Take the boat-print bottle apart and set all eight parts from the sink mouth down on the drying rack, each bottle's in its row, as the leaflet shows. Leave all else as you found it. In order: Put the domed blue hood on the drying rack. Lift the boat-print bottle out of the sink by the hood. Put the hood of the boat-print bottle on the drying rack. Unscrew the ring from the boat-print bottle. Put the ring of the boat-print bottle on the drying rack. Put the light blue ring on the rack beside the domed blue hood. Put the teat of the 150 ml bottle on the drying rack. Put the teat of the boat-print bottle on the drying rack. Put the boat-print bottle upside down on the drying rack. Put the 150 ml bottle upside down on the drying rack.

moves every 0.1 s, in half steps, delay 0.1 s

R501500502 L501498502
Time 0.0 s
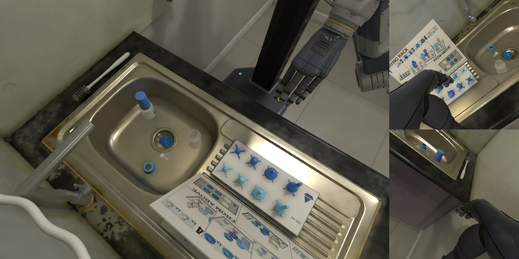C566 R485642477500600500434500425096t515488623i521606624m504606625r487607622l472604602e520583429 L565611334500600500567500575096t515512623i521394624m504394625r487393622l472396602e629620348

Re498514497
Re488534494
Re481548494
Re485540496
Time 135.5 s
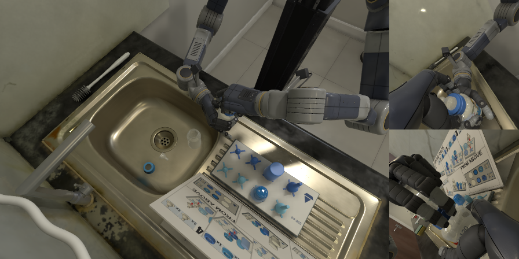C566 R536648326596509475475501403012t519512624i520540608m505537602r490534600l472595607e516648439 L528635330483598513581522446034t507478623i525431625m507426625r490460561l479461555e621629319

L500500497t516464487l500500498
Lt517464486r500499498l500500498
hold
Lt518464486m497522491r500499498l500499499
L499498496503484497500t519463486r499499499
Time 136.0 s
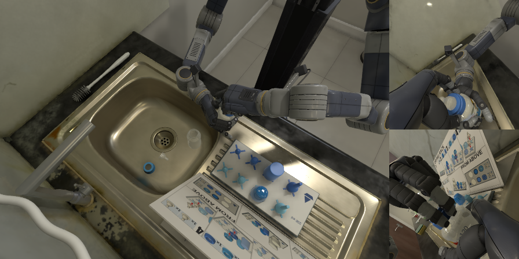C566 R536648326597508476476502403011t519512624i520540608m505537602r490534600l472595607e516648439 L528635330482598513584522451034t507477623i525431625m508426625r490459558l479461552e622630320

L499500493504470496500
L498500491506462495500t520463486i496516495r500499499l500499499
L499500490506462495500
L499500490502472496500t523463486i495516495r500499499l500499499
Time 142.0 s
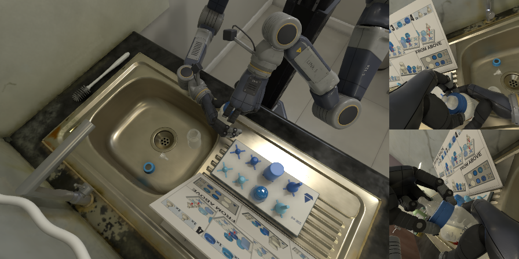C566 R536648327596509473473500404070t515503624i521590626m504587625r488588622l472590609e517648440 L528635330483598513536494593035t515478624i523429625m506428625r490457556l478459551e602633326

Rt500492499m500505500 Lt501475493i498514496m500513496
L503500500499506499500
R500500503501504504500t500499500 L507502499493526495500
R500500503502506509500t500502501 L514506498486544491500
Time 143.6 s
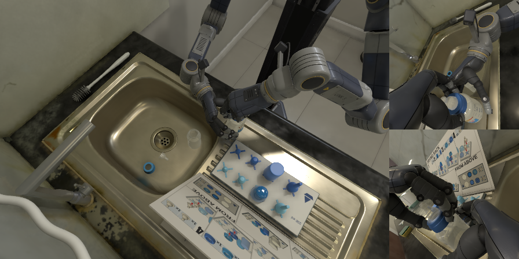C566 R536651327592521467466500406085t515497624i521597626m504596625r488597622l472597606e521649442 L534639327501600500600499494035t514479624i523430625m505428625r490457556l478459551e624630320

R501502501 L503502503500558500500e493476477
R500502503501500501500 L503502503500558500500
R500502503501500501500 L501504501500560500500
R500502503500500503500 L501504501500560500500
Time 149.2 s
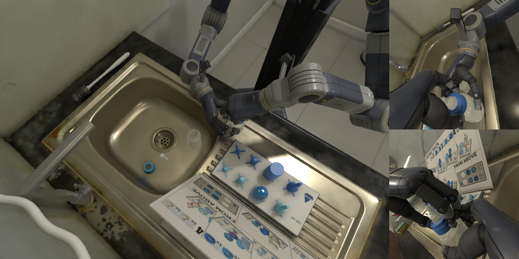C566 R536654327591526467466500406047t516516624i521578626m504578625r488580621l472575609e521650443 L535644327500600500600500490036t514479624i524429625m506427625r490457556l478459551e627631321

L499500501499414499500i498508498
L499500501499414499500m500508498
L499500501499416499500
L500498500499414501500
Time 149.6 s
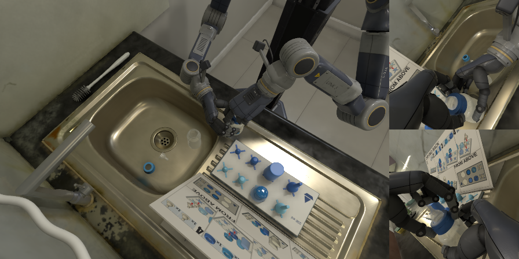C566 R536654327591526467466499406047t516516624i521578626m504578625r488580621l472575609e521650443 L535644327501600501586499551036t515479624i524429625m506427625r490457556l478459551e622636326

L500500500499414501500e432496504
L501500501499424499500
L501498501499448499500
L496494504499474501500t502488498i498506499m500507498e473478481
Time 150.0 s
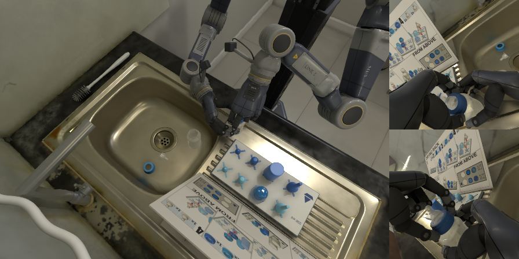C566 R535654327591526467466499406047t516516624i521577626m504578625r488580621l472575609e521650443 L534644327500600501548499588036t515479624i524429625m506427625r490457556l478459551e608636327

L490492506498486504500t501490498m500506498e485422423
L503498500500484500500i499506499e492382395
R506502500 L512502495500480497500t503488498m500507498e491412433
L507500496501480499500t503486497i499507498m500508498e486454472
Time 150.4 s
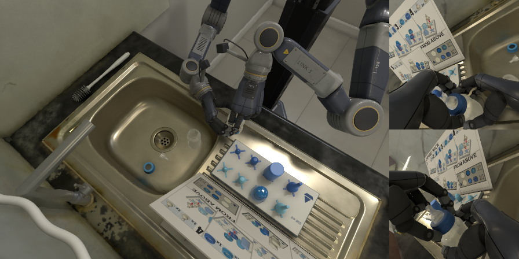C566 R535653327591525467466499406046t516516624i521577626m504578625r488580621l472575609e521650443 L534644327500600500530500595037t514480624i523429625m506427625r490457556l478459551e604621315

L503498503500482500500t502484497i499508498e481458479
L503498503500484500500t502486497i499507498m500507498e482448476
L501498501500484500500t501489499i499505499m500505499e483452481
L501498499500486500500t501488498i498506499m500506498e484460488
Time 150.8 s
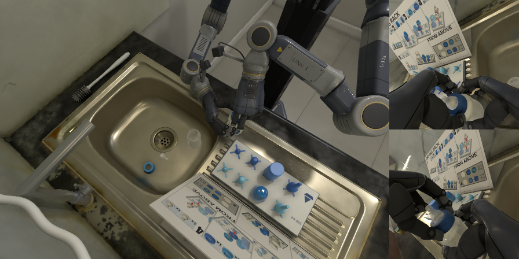C566 R536654327591526467466499406047t516516624i521577626m504578625r488580621l472575609e521650443 L534644327500600500519500598037t515480624i524429625m506428625r490457556l478459551e600611309

L503498500500492500500t501487498
L501498501500496500500
Lt501486497i499507498
Lt501485497m501507498
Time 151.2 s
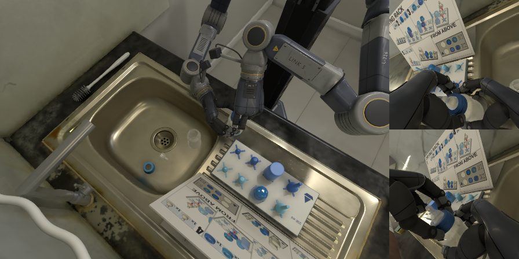C566 R536654327591526467466499406047t516516624i521577626m504578625r488580621l472575609e521650443 L534644327500600501512499599037t515480624i523429625m506428625r490457556l478459551e598606307

L503496500t501489498i499506499m501505499
L503494500e499490496
L501490501t500489498e496484496
L501488501t500487498i499507498m500507498e496486496
Rt498526494i499486497r501497500l500498500 L501488501t500489498i499506498m500506498e497490497
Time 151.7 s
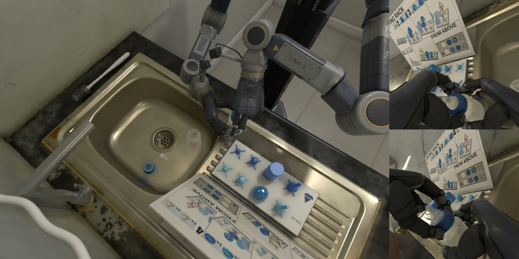C566 R536653327591525467466499406046t516516624i521577626m504578625r488580621l472574609e521650443 L534643327500600501512499599037t515480624i523429626m507427626r490457556l478459551e598604307

Le497492497
L501492501
Lt500487498i499507499m500507498
Lt500485497i499508498m500508497
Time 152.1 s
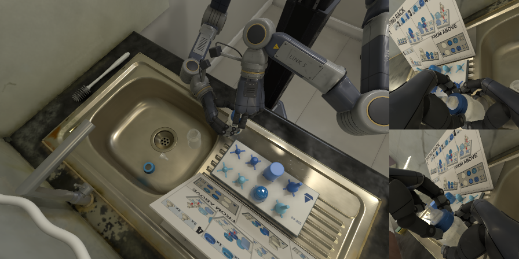C566 R535653327591525467466499406046t517516624i521577625m504578625r488579621l473574609e521650443 L534642327500600501512499599037t515480624i523429625m507427626r490457556l478459551e598603306

Lt500490498i499505499m500505498
Lt500498500i500501500m500501500
Lt500501500i500499500m500499500
Lt500503500i500498500m500498500
Lt500503500i500496500m500496500
Lt500505500i500495500m500493500r500501501l500500501
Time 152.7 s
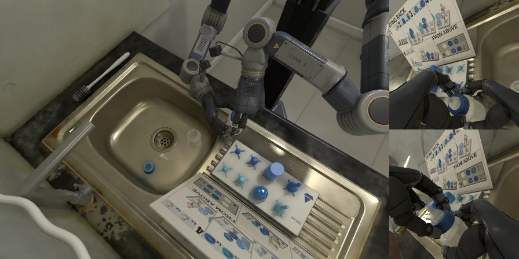C566 R535653327591526467466499406046t516516624i521577625m504578625r488579621l472574609e521650443 L534642327500600501512499599040t515481625i524427625m507426626r490457556l478459551e597603306

Lt500505500i500494500m500493500r500502503l500501503
Li500495500m500496499r500503504l501503504
Lr500501506l501502505
Lr500501505
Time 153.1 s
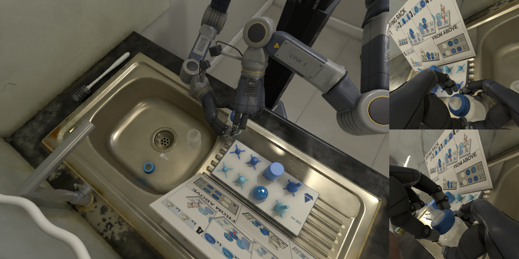C566 R535654327591526467466500406046t515516624i521577625m504578625r488580621l472574609e521650443 L534641327500600501512500599052t515486624i524421625m507419626r490458558l478459553e597603306

Lr500501503
Lr500500502l500500502
Lr500500502
Ll500500502
hold
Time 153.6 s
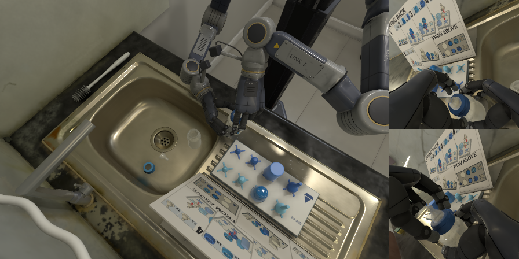C566 R535654327591525467466500406046t515516624i521577625m504578625r488580621l472574609e521650443 L534642327500600501512499599054t515487624i524419625m507418625r490460565l478461558e597603306

L501500501500512500500r500500501e510482491
L501502501500550500500e546454473
Rt498526494m501492498r499497500l502498500 L503506500500584500500
L504508502500596500500
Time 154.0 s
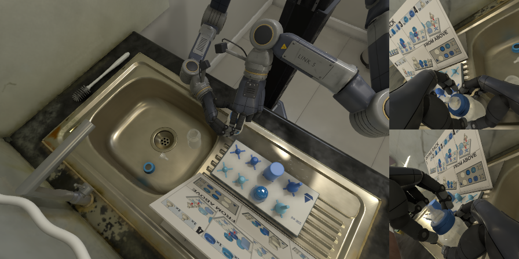C566 R535654327591525467466500406046t515516624i521577625m504578625r488580621l472574609e521650443 L534642327501600500536499593054t515487624i524419625m507418625r490460566l478461559e601598303

L504506502500598500500
L503502503501600501500
L500500503501598501500e595472499
L501500501500590503500
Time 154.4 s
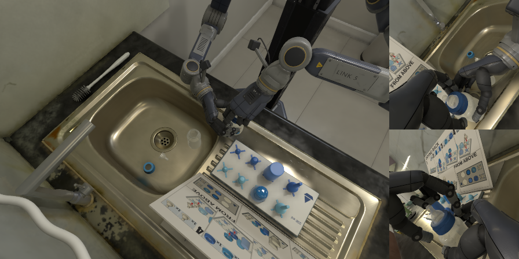C566 R536654327591526467466500406046t515516624i521577625m505578625r487580621l472575609e521650443 L535644327502600500589498545054t515487624i524419625m507418625r490460566l478461559e624594300

L500500500501582501500
L500500500501578501500
L499498501500574503500
L499496501500574503500
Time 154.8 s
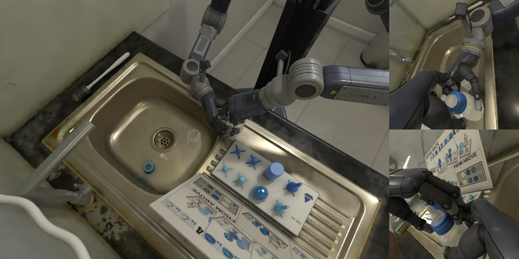C566 R536654327591526467466500406046t515516624i521577625m505578625r487580621l472575609e521650443 L535644327502600499599498486054t515487624i524419625m507418625r490460566l478461559e634587300

L499498501501578501500
L500498503501584501500
Rt500526495r501497500l501499500 L500500503500590500500e441518496
L500500503500596500500
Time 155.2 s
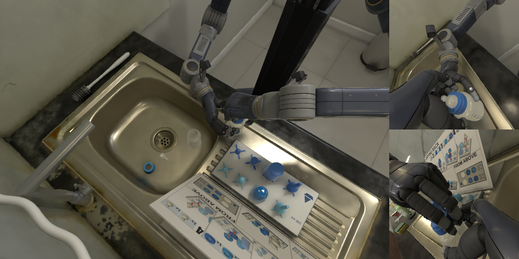C566 R536654327591526467466500406046t515516624i521577625m505578625r487580621l472575609e521650443 L535644327500600500574500432054t515487624i524419625m507418625r490460566l478461559e630592300

L500498503500598500500
L500498503500598500500e405494504
L500498503500570500500
L500498503499530499500
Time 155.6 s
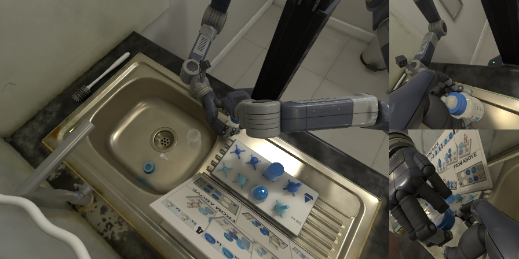C566 R535654327591526467466500406046t515516624i521577625m505578625r488580622l473575609e521650443 L535644327500600500518500402054t515487624i524419625m507418625r490460566l478461559e612593300

hold
hold
L503500500
hold
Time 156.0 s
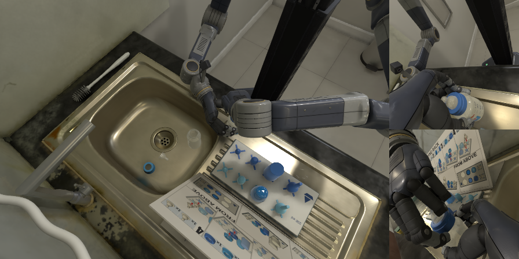C566 R536654327591526467466500406046t515516624i521577625m505578625r488580622l473575609e521650443 L535644327500600500505500400054t515487624i524419625m507418625r490460566l478461559e608592301

hold
Rt501526494r500497500l500499500 L501500501
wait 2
Lt500498500i500502500m500502500
Lt500495500i500505500m500505500
hold
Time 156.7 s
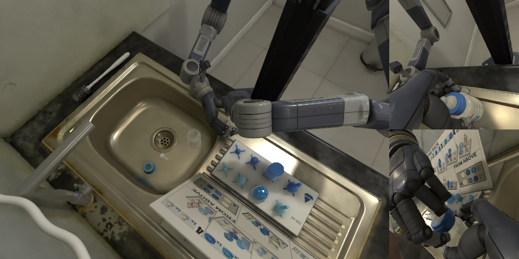C566 R535654327591526467466500406046t515516624i521577625m505578625r488580622l472575609e521650443 L535644327500600500505500400053t515487624i524419625m507419625r490460566l478461559e608592301

Lt500495500i500505500m500505500
Lt500496500i500505500m500505500
Lt500496500i500505500m500505500
Lt500496500i500501500m500499500
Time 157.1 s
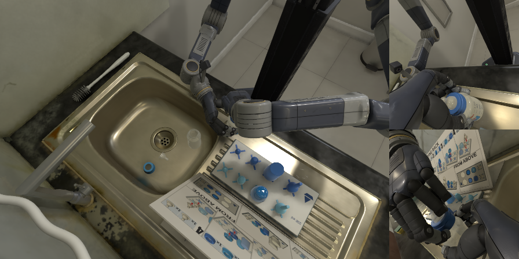C566 R535654327591526467466500406046t516516624i521577625m505578625r488580622l472575609e521650443 L535644327500600500505500400041t515481625i524426626m507425625r490460566l478461559e608592301

Lt500498500i500501500m500501500
Lt500492498i499504499m499505498r500500498l501500499
Lt501486497i499508499m499509498r500500497l501500497
Lt501484496i499510498m500509497
Lt501484497i499510498m500510498r500500497l501500497
Lr500500497
